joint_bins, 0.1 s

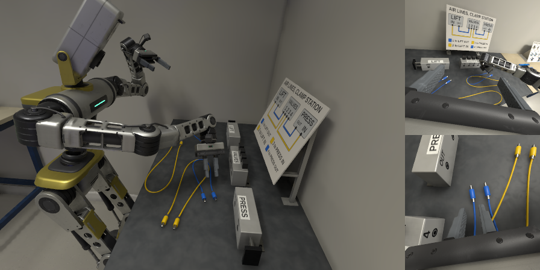R joints 80 -10 -88 47 -129 108 125, 548 -42 66, 18 -57 -80, -95 -31 0, 27. L joints 14 70 67 142 -69 95 35, 268 287 401, 84 -38 -38, -37 -92 8, 110. Torso joints 406. Base. Camera 547 -722 581, -6 89 -45, 99 9 5

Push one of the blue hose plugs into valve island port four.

127 131 128 130 128 127 128 62 128 128 128 128 128 128 128 255 128 128 128 128
